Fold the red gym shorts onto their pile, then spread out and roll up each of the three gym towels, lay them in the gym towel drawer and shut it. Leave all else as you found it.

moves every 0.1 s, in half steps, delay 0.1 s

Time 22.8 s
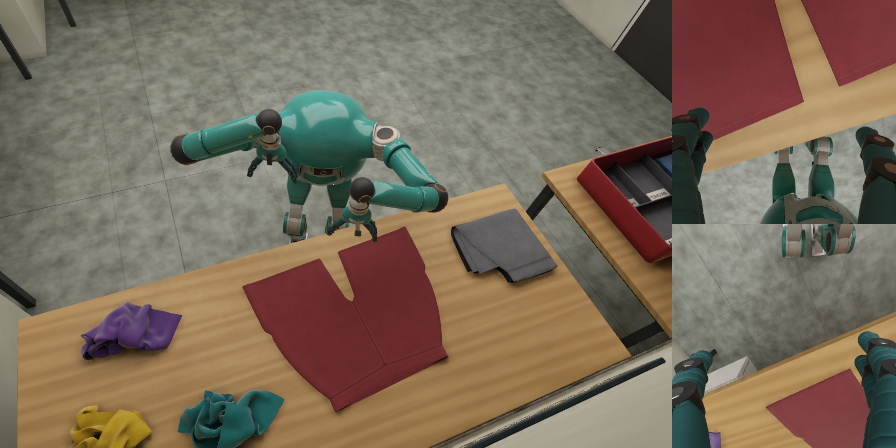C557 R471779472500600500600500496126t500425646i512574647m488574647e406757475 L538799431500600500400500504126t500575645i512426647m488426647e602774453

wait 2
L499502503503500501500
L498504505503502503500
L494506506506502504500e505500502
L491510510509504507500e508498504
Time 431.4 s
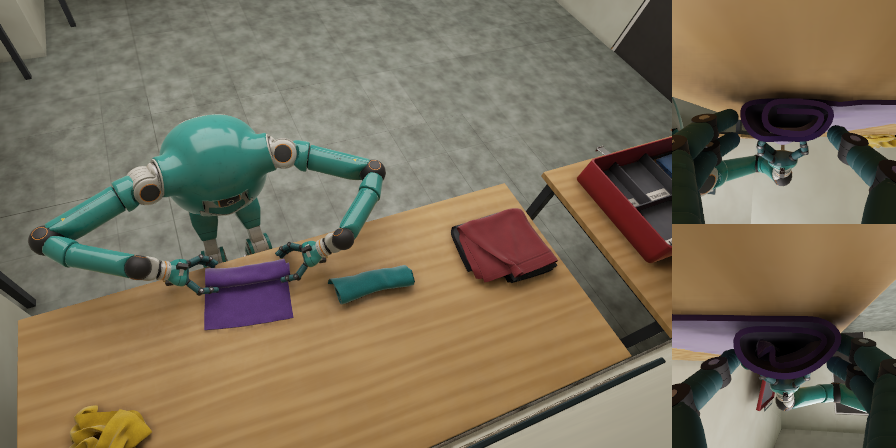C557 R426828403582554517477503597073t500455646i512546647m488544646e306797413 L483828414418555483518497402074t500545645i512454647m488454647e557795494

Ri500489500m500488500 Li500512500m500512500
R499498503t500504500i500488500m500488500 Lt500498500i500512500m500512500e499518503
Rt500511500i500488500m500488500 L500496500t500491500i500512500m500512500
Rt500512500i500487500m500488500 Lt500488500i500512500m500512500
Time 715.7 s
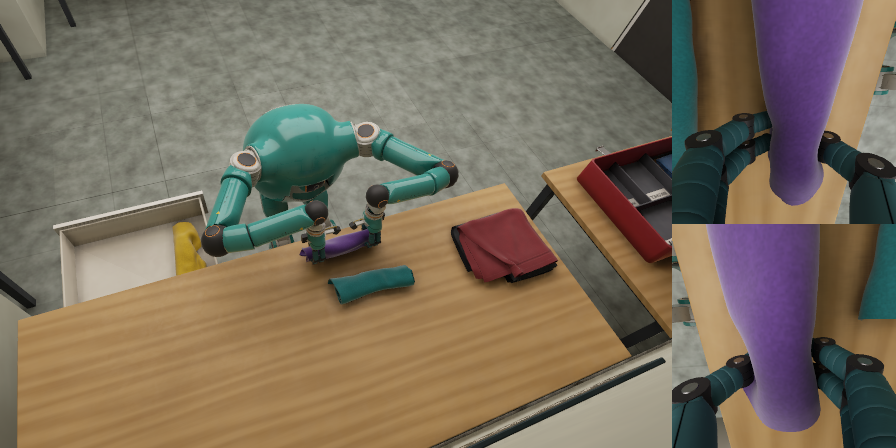C557 R508822423502600495536494407022t500475645i512515646m488514646e436778407 L554821441502600495464506593022t500524646i512485647m488485647e616778482

R484474491490500497500t500503499i500498499m500498499 L484474491490500497500
R486476490492500496500i500499500m500498500 L485476493490500497500
R486476490492500496500t500502500m500498500e477480508 L485476493490500497500e484476491
R487476492492500496500t500504499i500497499m500497499 L485476493492500496500
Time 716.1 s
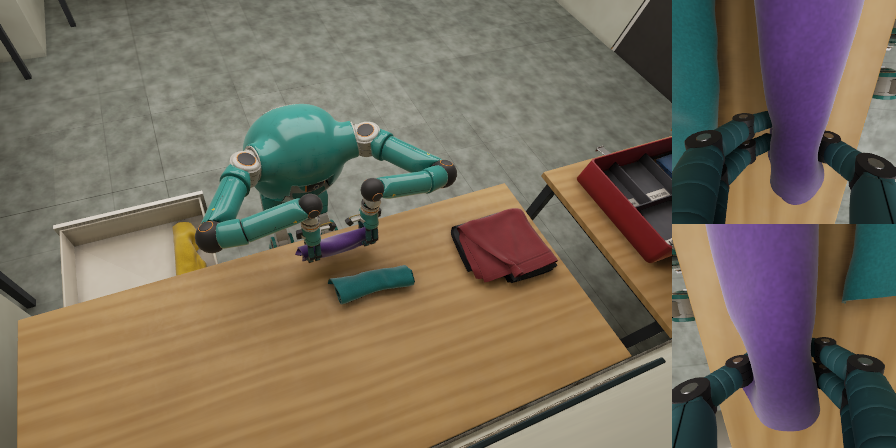C557 R504816421505599488536487408024t500474645i512516646m488515646e432774408 L551815439505599488464513592023t500525646i512485647m488485647e613774479

R490482495493500498500i500497499 L490482495495500498500
R495492498t500503499m500497499
Ri500498499
hold
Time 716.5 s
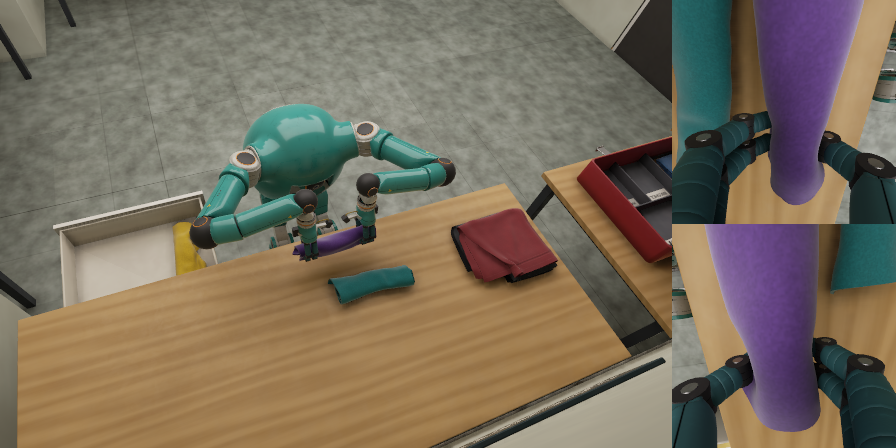C557 R502812419506598484536482408024t500474645i512516647m488515647e429772410 L549811438506599484464517592023t500525646i512485647m488485647e611771478

Rt500504499i500497499 L500500500
Rt500505499i500496499m500496499
Rt500506499
B501500496
Rt500504499 B502499489
Rt500503499i500497499m500497499 B503499482
Rt500502499 B504498475
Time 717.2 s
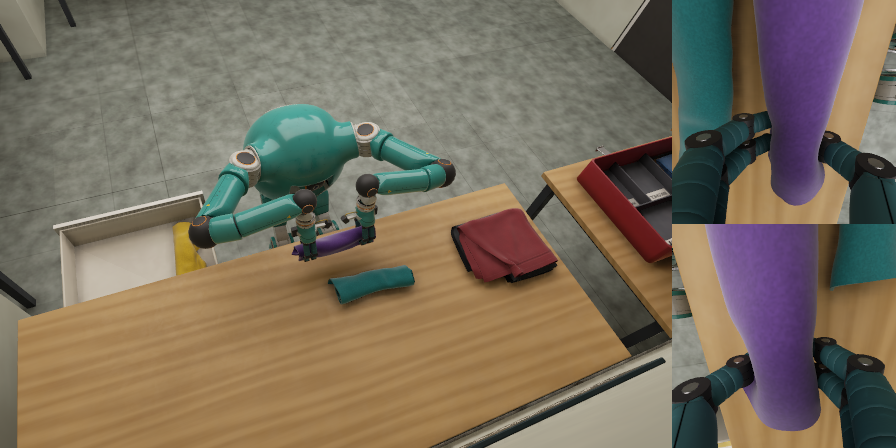C557 R501812419506598483535483408023t500475645i512516647m488515647e427771410 L547811437506599484465517592023t500525646i512485647m488485647e610771476

Ri500498499m500498499 B506498469
Rt500502500i500498500 B507498463
Rt500503499 B508497456
Rt500506499i500496499m500496499 B509497449
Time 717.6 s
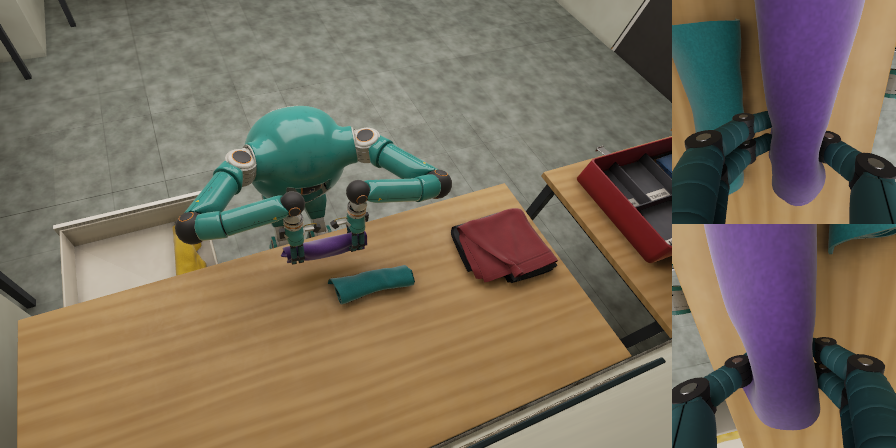C557 R490812416504598483526482405025t500474645i512516646m488515647e416771414 L538811429505599484474517595023t500525646i512485647m488485647e605771463

Rm500495499 B510496444
Rt500505499m500496499 B511496439
Ri500497499m500497499 B511496435
Rt500503499i500498499 B512495430
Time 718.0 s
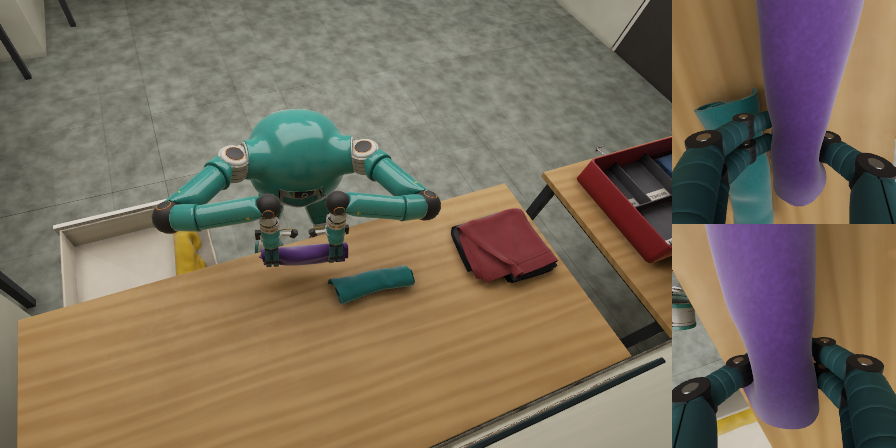C557 R471812412501598483510482402023t500475645i512516647m488515647e397772423 L520811418502599483490517598023t500525646i512485647m488485647e591771440

Rt500502499m500498499 B513495426
Rt500502500i500499500 B514495423
Rt500502500m500499500 B514494421
Rm500498500 B514494419
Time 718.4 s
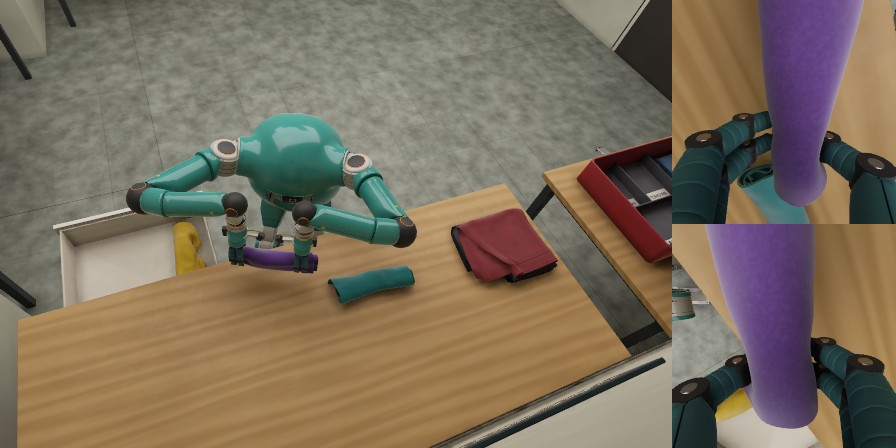C557 R444812413498598483488482402024t500474645i512516646m488515647e375772440 L494811408498599483512517598023t500525646i512485647m488486647e568771414

B515494417
Rm500498499 B515494416
B515494416
B514494417
